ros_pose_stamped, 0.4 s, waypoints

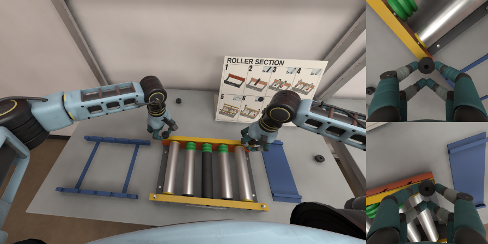R 354 -301 97, 0 0 -100, -46 -89 0, 24, tips 18 -20 130, 19 20 131, -19 6 126, -19 -6 126. L 451 41 98, 0 0 -100, -64 77 0, 25, tips 19 20 131, 19 -22 131, -19 -8 128, -19 5 127. Base. Camera 125 -10 612, 58 -6 -81, -11 -99 0
right_pose: {position: {x: 0.3542, y: -0.3009, z: 0.0972}, orientation: {x: -0.971, y: 0.238, z: 0.001, w: 0.002}}
right_gripper: {position: 0.0245}
right_thumb: {thumb_x: 0.0184, thumb_y: -0.0203, thumb_z: 0.1303}
right_index: {index_x: 0.0186, index_y: 0.0204, index_z: 0.1310}
right_middle: {middle_x: -0.0186, middle_y: 0.0056, middle_z: 0.1263}
right_ring: {ring_x: -0.0186, ring_y: -0.0061, ring_z: 0.1264}
left_pose: {position: {x: 0.4509, y: 0.0411, z: 0.0981}, orientation: {x: 0.340, y: -0.941, z: -0.001, w: 0.001}}
left_gripper: {position: 0.0255}
left_thumb: {thumb_x: 0.0190, thumb_y: 0.0195, thumb_z: 0.1310}
left_index: {index_x: 0.0186, index_y: -0.0222, index_z: 0.1314}
left_middle: {middle_x: -0.0186, middle_y: -0.0076, middle_z: 0.1278}
left_ring: {ring_x: -0.0186, ring_y: 0.0048, ring_z: 0.1272}
base: {forward: 0.0000, left: 0.0000, turn_left: 0.000}

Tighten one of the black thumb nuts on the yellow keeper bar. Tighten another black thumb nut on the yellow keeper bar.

right_pose: {position: {x: 0.3528, y: -0.3112, z: 0.0977}, orientation: {x: -0.999, y: -0.046, z: -0.002, w: 0.003}}
right_gripper: {position: 0.0412}
right_thumb: {thumb_x: 0.0184, thumb_y: -0.0294, thumb_z: 0.1314}
right_index: {index_x: 0.0186, index_y: 0.0290, index_z: 0.1311}
right_middle: {middle_x: -0.0186, middle_y: 0.0225, middle_z: 0.1299}
right_ring: {ring_x: -0.0186, ring_y: -0.0225, ring_z: 0.1300}
left_pose: {position: {x: 0.4424, y: 0.0467, z: 0.0979}, orientation: {x: 0.589, y: -0.808, z: -0.001, w: 0.002}}
left_gripper: {position: 0.0436}
left_thumb: {thumb_x: 0.0190, thumb_y: 0.0290, thumb_z: 0.1310}
left_index: {index_x: 0.0186, index_y: -0.0305, index_z: 0.1314}
left_middle: {middle_x: -0.0186, middle_y: -0.0238, middle_z: 0.1304}
left_ring: {ring_x: -0.0186, ring_y: 0.0231, ring_z: 0.1302}
base: {forward: -0.0001, left: -0.0001, turn_left: 0.000}
